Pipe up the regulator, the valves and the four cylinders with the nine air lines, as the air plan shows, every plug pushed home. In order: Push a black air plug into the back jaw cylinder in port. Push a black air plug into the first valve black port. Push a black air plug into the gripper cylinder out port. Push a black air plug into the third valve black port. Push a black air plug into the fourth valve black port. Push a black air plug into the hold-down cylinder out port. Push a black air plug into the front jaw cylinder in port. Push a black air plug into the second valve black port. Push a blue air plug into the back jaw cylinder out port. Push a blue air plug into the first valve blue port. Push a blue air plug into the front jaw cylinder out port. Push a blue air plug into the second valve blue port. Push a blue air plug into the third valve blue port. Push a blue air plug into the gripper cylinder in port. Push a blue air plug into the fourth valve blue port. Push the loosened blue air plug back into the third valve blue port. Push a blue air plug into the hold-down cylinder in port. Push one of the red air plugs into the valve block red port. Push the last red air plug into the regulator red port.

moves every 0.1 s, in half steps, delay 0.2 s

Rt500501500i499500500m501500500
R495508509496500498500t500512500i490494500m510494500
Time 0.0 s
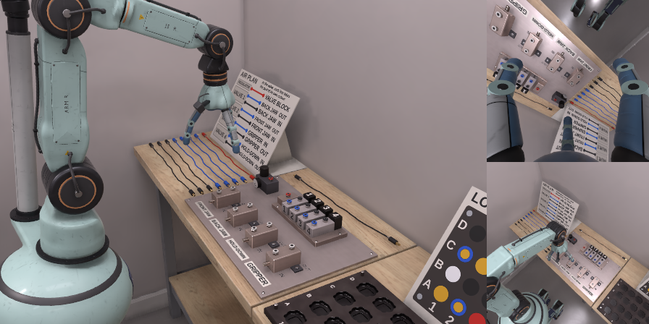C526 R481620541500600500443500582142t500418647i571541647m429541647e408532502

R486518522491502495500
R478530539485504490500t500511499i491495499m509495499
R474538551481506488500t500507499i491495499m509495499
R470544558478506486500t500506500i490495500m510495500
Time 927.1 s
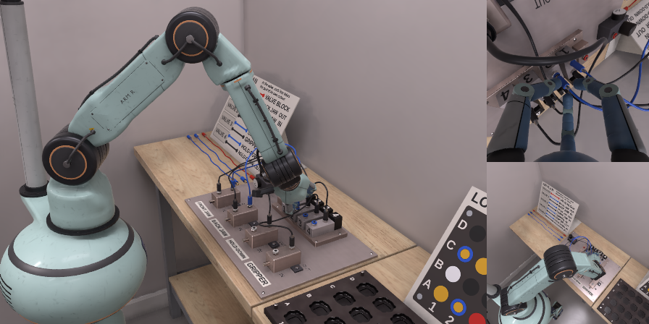C526 R534663536524570567533429563029t500479647i520512646m480512646e473545499

Rm503498501
hold
Ri499499500
hold
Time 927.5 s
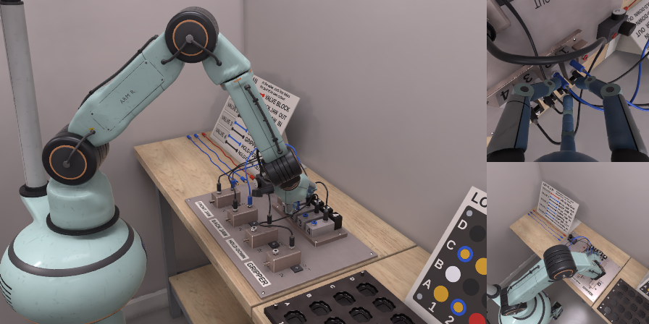C526 R534662536524570567533429563025t500479647i518510647m482510647e473544499

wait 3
R500500502496504502500
R500500502493510507500
R500500502491514511500
R500500504487518513500
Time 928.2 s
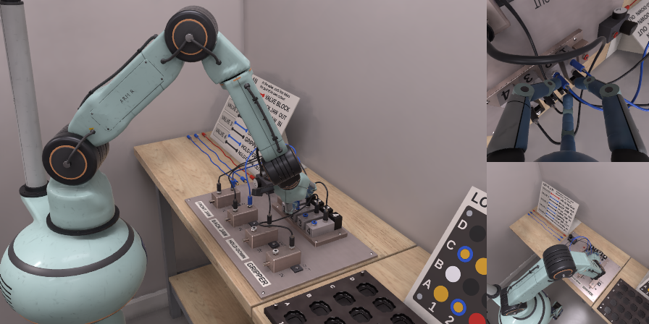C526 R534662536525573564536432563025t500479647i518510647m482510647e472543500

R500502504485520514500
R500502504485518512500
R498502504485518514500
R498502504485518514500
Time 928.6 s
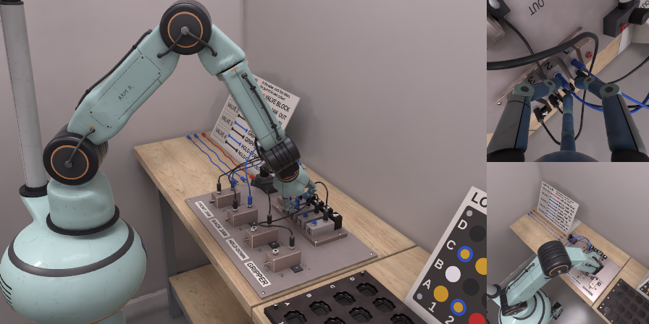C526 R534663536525582552553443563025t500479647i518510647m482510647e469541504

R500502504485520514500
R502500504485520514500
R502500504485518514500
R502502504485518514500
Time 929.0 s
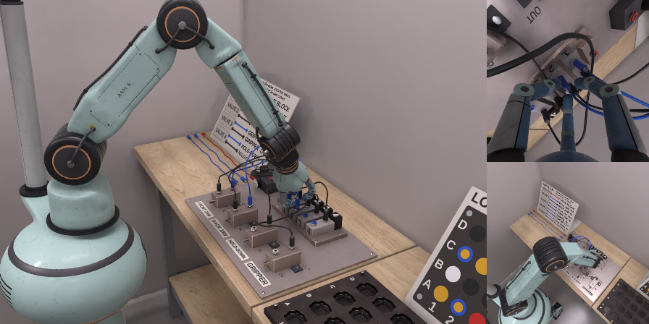C526 R534663537524588541565454561025t500479647i518510647m482510647e467539508

R502502504485520514500
R500502504485520514500
R500502504485520514500
R500502502486520516500
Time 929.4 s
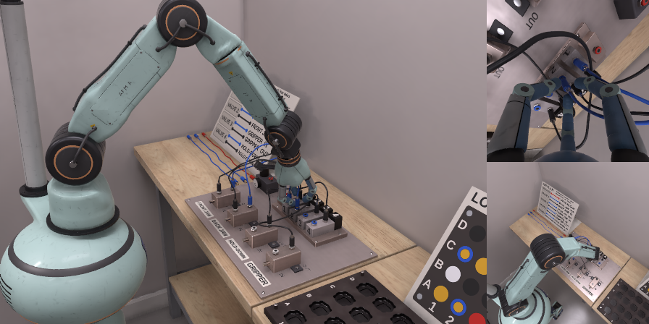C526 R534664537519594528577468555025t500479647i518510647m482510647e466539512

R502502502486520516500
R502502504485520514500
R502502504485518514500
R500502504485518514500
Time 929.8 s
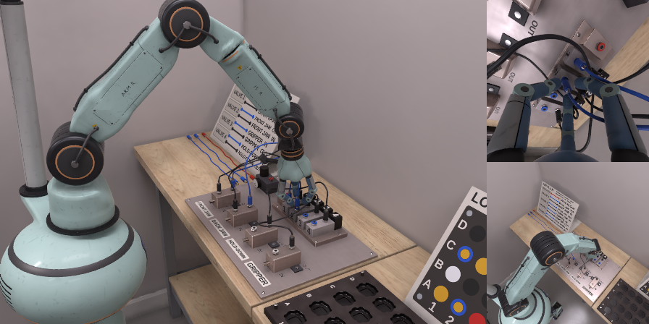C526 R535664537512598516587482546025t500479647i518510647m482510647e467541515

R502504504485520514500
R502502504485520512500
R500502502489516509500
R500502500493510507500
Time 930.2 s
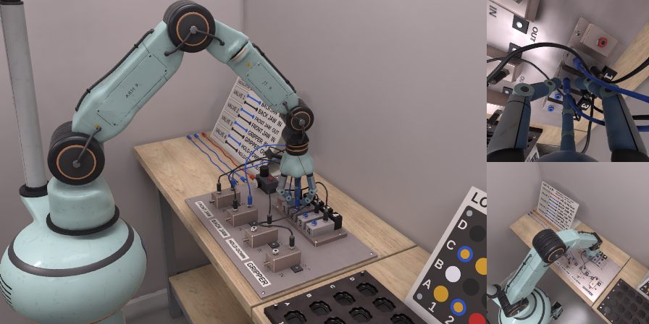C526 R535665538503600503594496533025t500479647i518510647m482510647e470545519

R500502500496504504500
hold
hold
hold
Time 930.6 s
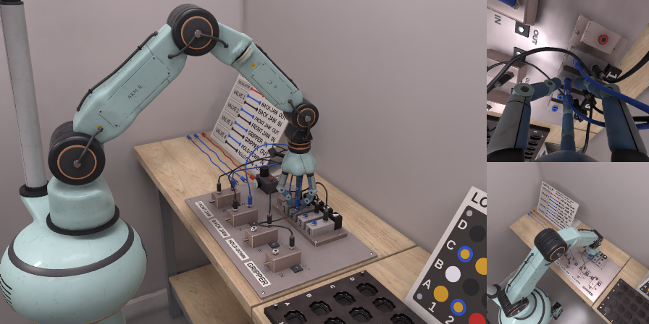C526 R535665538500600500595500530025t500479647i518510647m482510647e471546520

hold
Rt500505500i495497500m505497500
hold
Rt500505500i495497500m505497500
Rt500505500i494497500m506497500
Rt500505500i495497500m505497500
Rt500505500i495497500m503498500
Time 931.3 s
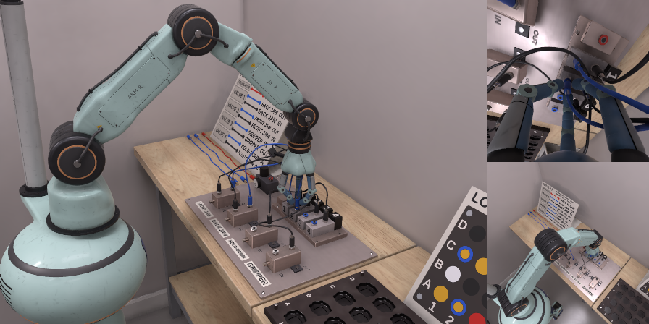C526 R535665538500600500595500530014t500485647i513507647m487508647e471546520

Rt500502499i497498498m504498498
Rt500512494i485491491m516491491
Rt500520488i474485481m527484481
Rm526485482
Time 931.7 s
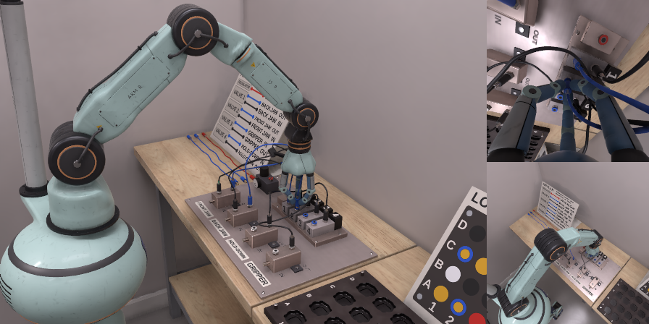C526 R535665538500600500595500530009t500488647i510506647m489507648e471546520

Ri476487483
R498500500
R496500500
R496500500
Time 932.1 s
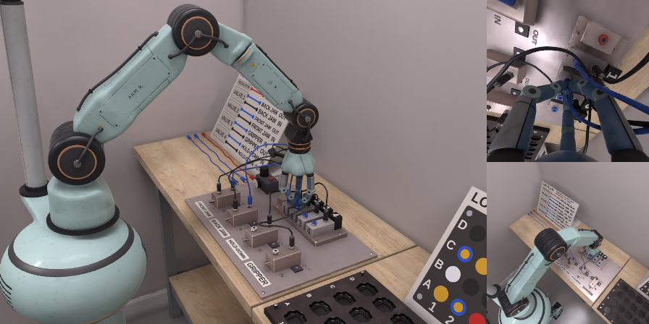C526 R534665538500600500595499530006t500489646i509505647m490507647e471546520

R496500500t500520489i475486482m526484481
Rt500522487i472485479m529482478
Rt500524485i470483475m531481474
Rt500525484i469482474m532480473
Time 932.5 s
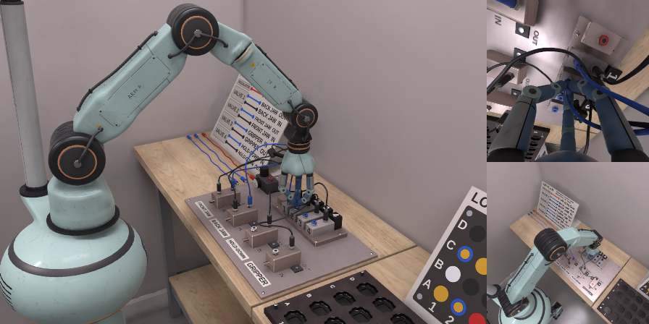C526 R534665538501600500595499530006t500489646i509505647m490507647e471546520

R498502500
R498504500
R498506500
R498510500
R498512500
R498514500
R496516500
R496518500
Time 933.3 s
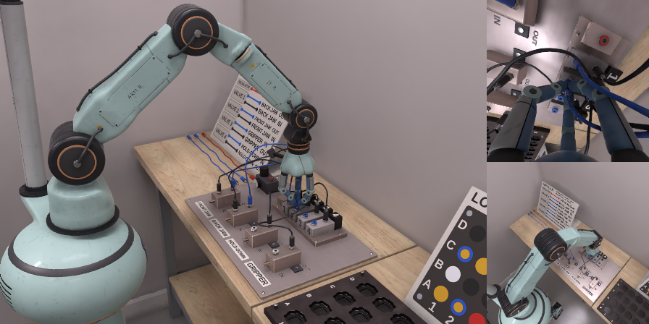C526 R534666538501600500595499530006t500490646i509505647m490507647e471546520

R498518500
R498518500
R498518500
R498522500
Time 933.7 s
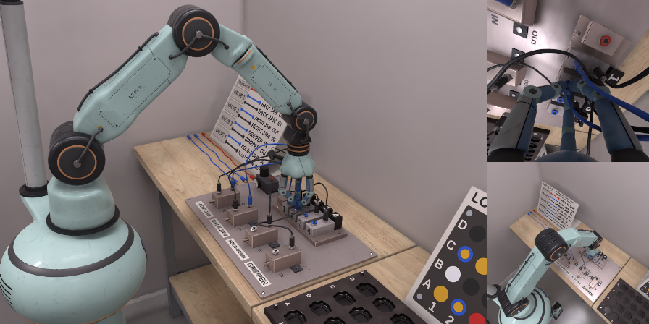C526 R534667538501600500595499530006t500490646i509505646m490507647e471547520

hold
hold
hold
hold
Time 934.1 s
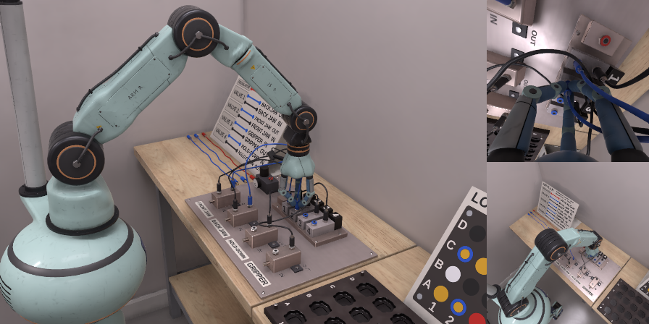C526 R534667538501600501595499530005t500490646i509505646m490507647e472547520

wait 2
R496518500
R498514500
R498510500
R498506500
R498502500
R498498500
